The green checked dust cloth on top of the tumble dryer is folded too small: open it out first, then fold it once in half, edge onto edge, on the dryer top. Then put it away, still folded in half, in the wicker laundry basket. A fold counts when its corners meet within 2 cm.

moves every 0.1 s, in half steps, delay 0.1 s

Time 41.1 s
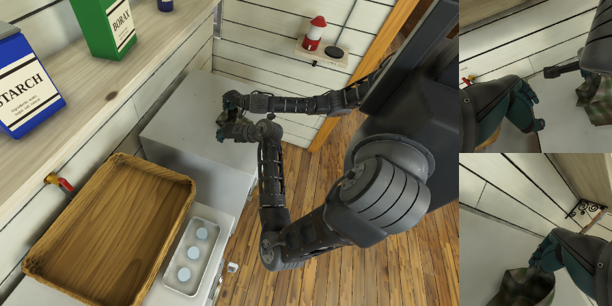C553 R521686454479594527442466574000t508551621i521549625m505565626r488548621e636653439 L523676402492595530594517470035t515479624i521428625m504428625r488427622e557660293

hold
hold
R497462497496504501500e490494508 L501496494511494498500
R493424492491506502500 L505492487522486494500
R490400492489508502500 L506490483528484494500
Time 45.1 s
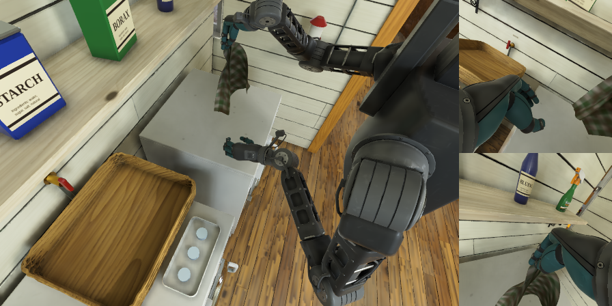C553 R513607447476597503461487591000t508551621i521549625m505564626r488549621e600615459 L528668393478550584597500526035t515479624i521428625m504428625r488427622e589659274

hold
hold
hold
hold
hold
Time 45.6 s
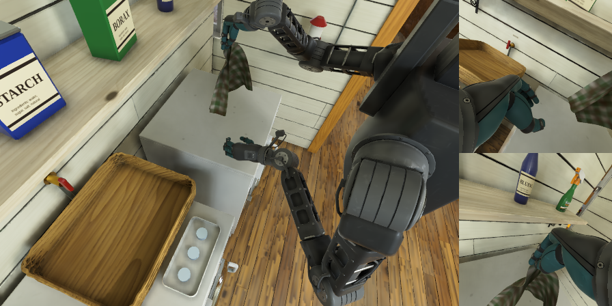C553 R513607447476597503461487591000t508551621i521549625m505564626r488549621e600615459 L528668393478550584597500526035t515479624i521428625m504428625r488427622e589659274

hold
hold
hold
hold
hold
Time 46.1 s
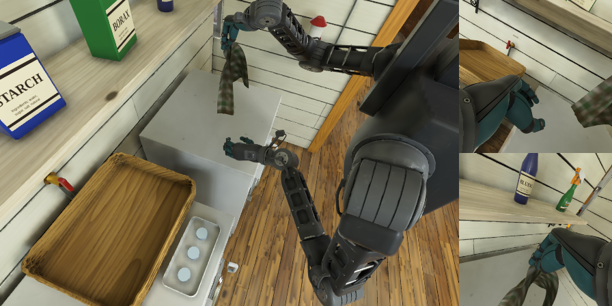C553 R513607447476597503461487591000t508551621i521549625m505564626r488549621e600615459 L528668393478550584597500526035t515479624i521428625m504428625r488427622e589659274

hold
hold
hold
hold
hold
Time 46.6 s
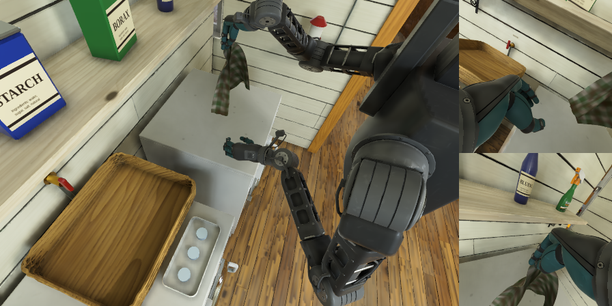C553 R513607447476597503461487591000t508551621i521549625m505564626r488549621e600615459 L528668393478550584597500526035t515479624i521428625m504428625r488427622e589659274

hold
hold
hold
hold
hold
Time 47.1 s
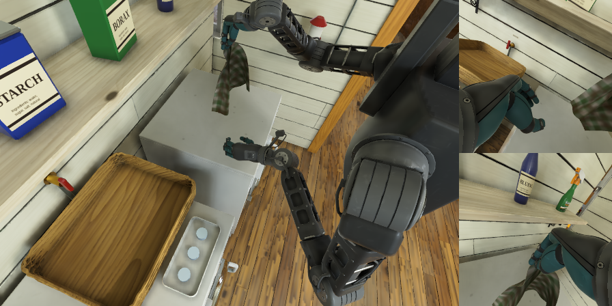C553 R513607447476597503461487591000t508551621i521549625m505564626r488549621e600615459 L528668393478550584597500526035t515479624i521428625m504428625r488427622e589659274

hold
hold
hold
hold
hold
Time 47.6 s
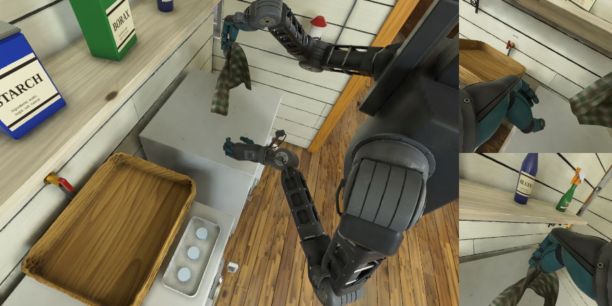C553 R513607447476597503461487591000t508551621i521549625m505564626r488549621e600615459 L528668393478550584597500526035t515479624i521428625m504428625r488427622e589659274

hold
hold
hold
hold
hold
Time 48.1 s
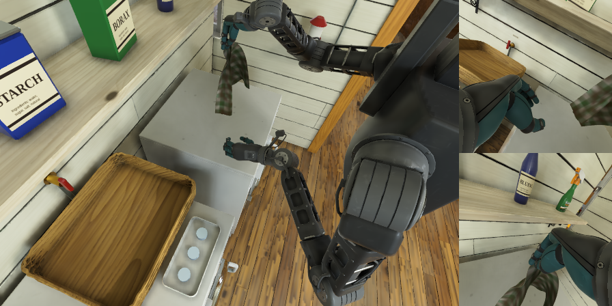C553 R513607447476597503461487591000t508551621i521549625m505564626r488549621e600615459 L528668393478550584597500526035t515479624i521428625m504428625r488427622e589659274

hold
hold
hold
hold
hold
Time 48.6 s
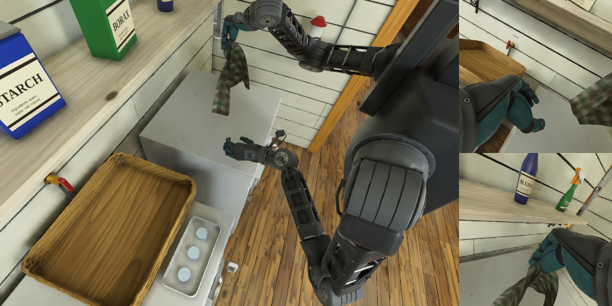C553 R513607447476597503461487591000t508551621i521549625m505564626r488549621e600615459 L528668393478550584597500526035t515479624i521428625m504428625r488427622e589659274

hold
hold
hold
hold
hold
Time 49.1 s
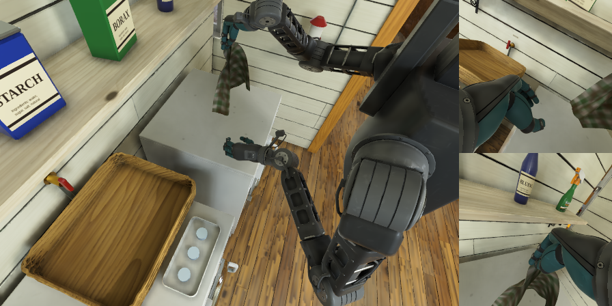C553 R513607447476597503461487591000t508551621i521549625m505564626r488549621e600615459 L528668393478550584597500526035t515479624i521428625m504428625r488427622e589659274

hold
hold
hold
hold
hold
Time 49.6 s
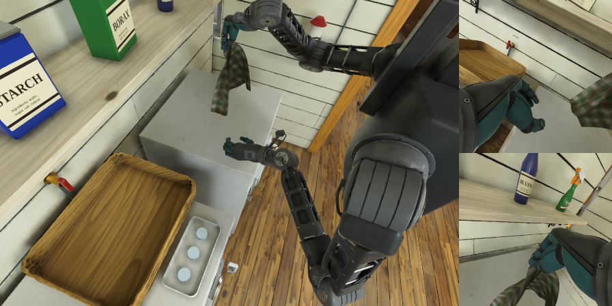C553 R513607447476597503461487591000t508551621i521549625m505564626r488549621e600615459 L528668393478550584597500526035t515479624i521428625m504428625r488427622e589659274

hold
hold
hold
hold
hold
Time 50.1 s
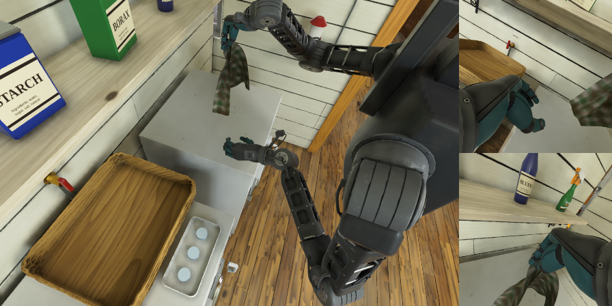C553 R513607447476597503461487591000t508551621i521549625m505564626r488549621e600615459 L528668393478550584597500526035t515479624i521428625m504428625r488427622e589659274

hold
hold
hold
hold
hold
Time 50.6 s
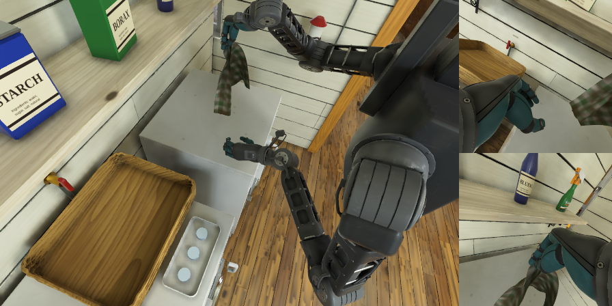C553 R513607447476597503461487591000t508551621i521549625m505564626r488549621e600615459 L528668393478550584597500526035t515479624i521428625m504428625r488427622e589659274

hold
hold
hold
R498500500502496500500
R498500500502490500500
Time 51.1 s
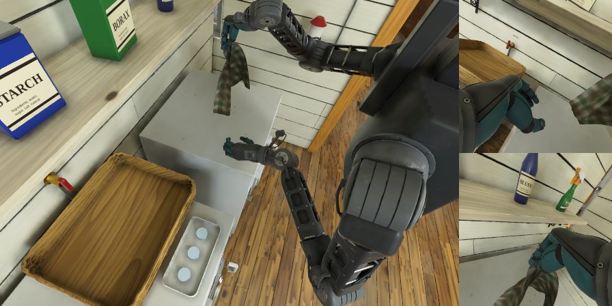C553 R513607447476597504460487591000t508551621i521549625m505564626r488549621e600615459 L528668393478550584597500526035t515479624i521428625m504428625r488427622e589659274

R496502499502482500500
R496502499502476500500
R494504499502468500500
R492504500500464500500
R492504500500462500500
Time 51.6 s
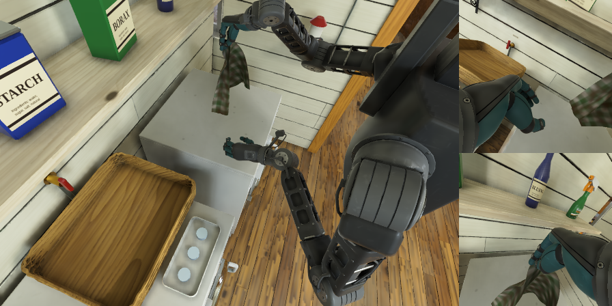C553 R512608446475597499440485579000t508551621i521549625m505564626r488549621e605616462 L528668393478550584597500526035t515479624i521428625m504428625r488427622e589659274

R492504498502460502500
R492504498502460502500
R492504498502460500500
R490502500502460500500
R490504500502460502500
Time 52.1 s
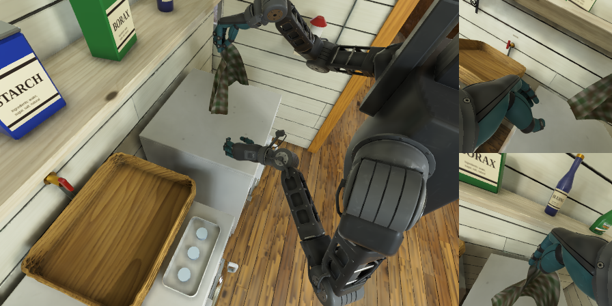C553 R510609446476597492417484553000t507551621i521548625m505565626r488549621e611618465 L528667393478550584597500526035t515479624i521428625m504428625r488427622e589659274

R492504500500460502500
R492504500500462500500e514496511
R490502498502462502500
R490502498502460502500
R492504498500460502500
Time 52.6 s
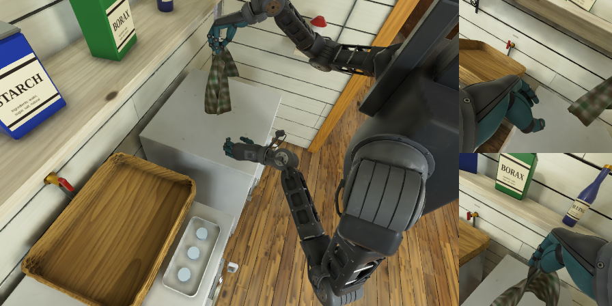C553 R507610445479597485404482521000t507551620i521548625m505565626r488549621e613618467 L528667393478550584597500526035t515479624i521428625m504428625r488427622e589659274

R492504500500460502500
R490504498502460502500
R490502498502460502500
R490502498500460502500
R490502500500460502500
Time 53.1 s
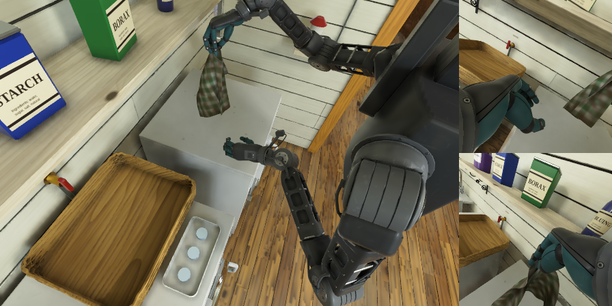C553 R505611444484596479403481486000t506551620i521547625m505565626r488550621e611616466 L528667393478550584597500526035t515479624i521428625m504428625r488427622e589659274

R490504498502462502500
R490504498502462502500
R492504498500466500500
R492502498500472500500
R494502499500478500500
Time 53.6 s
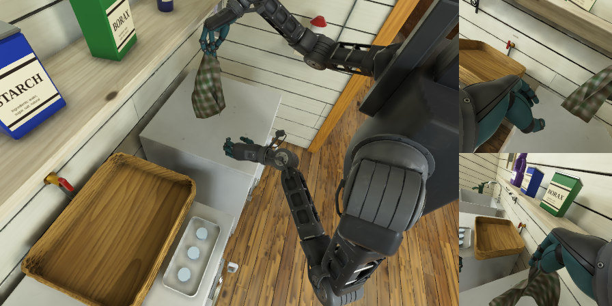C553 R503612444490596475412480457000t506551620i521547625m505565626r488550621e605614464 L528667393478550584597500526035t515479624i521428625m504428625r488427622e589659274

R496500499500484502500
hold
hold
hold
hold
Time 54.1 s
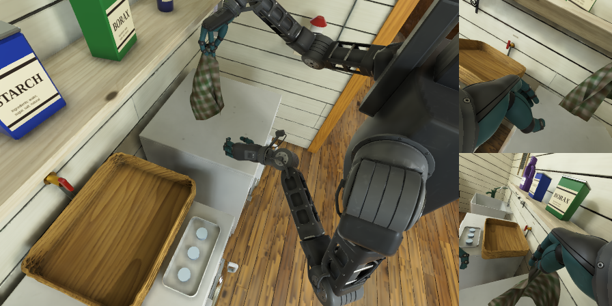C553 R503612444491596474416479451000t506551620i521547624m505565626r488550621e603613463 L528668393478550584597500526035t515479624i521428625m504428625r488427622e589659274

hold
hold
hold
hold
hold
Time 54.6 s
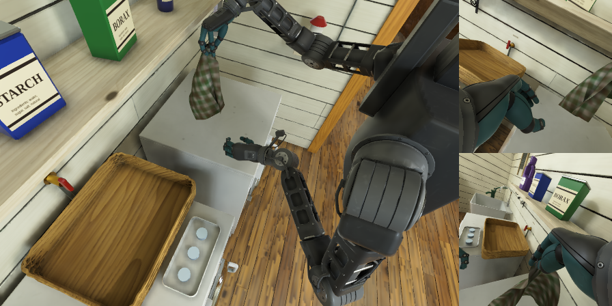C553 R503612444491596474416479451000t506551620i521547624m505565626r488550621e603613463 L528667393478550584597500526035t515479624i521428625m504428625r488427622e589659274

hold
hold
hold
hold
hold
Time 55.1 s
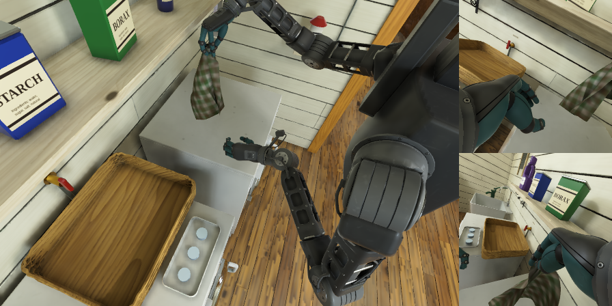C553 R503612444491596474416479451000t506551620i521547624m505565626r488550621e603613463 L528668393478550584597500526035t515479624i521428625m504428625r488427622e589659274

hold
hold
hold
hold
L480502526502512500500t500506500i500494500m500495500r500495500e461506510
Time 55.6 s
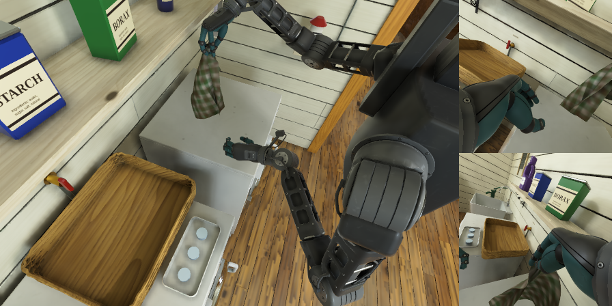C553 R503612444491596474416479451000t506551620i521547624m505565626r488550621e603613463 L528668393478550584597500526035t515479624i521428625m504428625r488427622e589659274

L460506553502522500500t500508500i500492500m500492500r500492500e424510522
L447504566502528500500i500493500e403510530
L449504567502528500500e403504530
R500502500500498500500 L451506563502530500500e401498530
R500500500 L451506565502530500500e399490531
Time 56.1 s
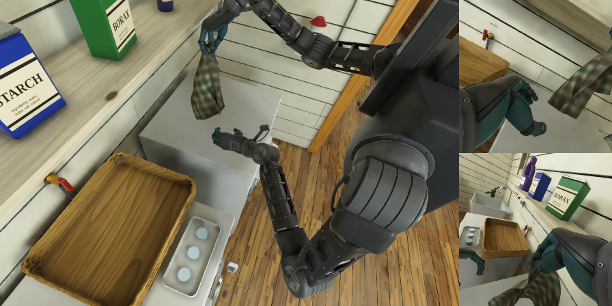C553 R503612444491596474416479450000t506551620i521547624m505565626r488550621e603613463 L517669408497548588600500504051t515486624i521420625m504420625r488419622e567661281

L449506565502530500500e399482533
L452506561502526500500e405478532
L469504538502518500500e438482521
L488502516
L502502500
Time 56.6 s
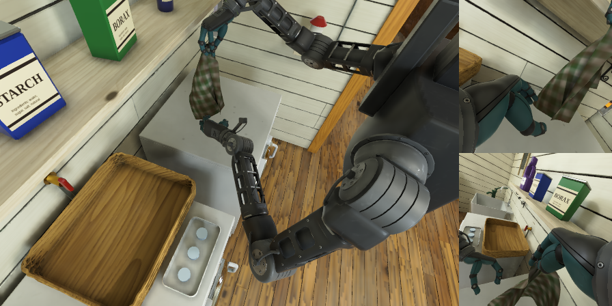C553 R503612444491596474416479450000t506551620i521547624m505565626r488550621e603613463 L508670420512547588599501486051t515486624i521420625m504420625r488419622e549657287

hold
hold
hold
hold
hold
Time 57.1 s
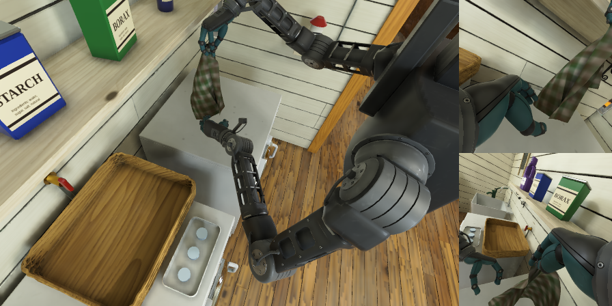C553 R503612444491596474416479450000t506551620i521547624m505565626r488550621e603613463 L508670420512547588599500486051t515486624i521420625m504420625r488419622e549657287

hold
hold
hold
hold
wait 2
L507500526t500494500i500505500m500505500r500505500
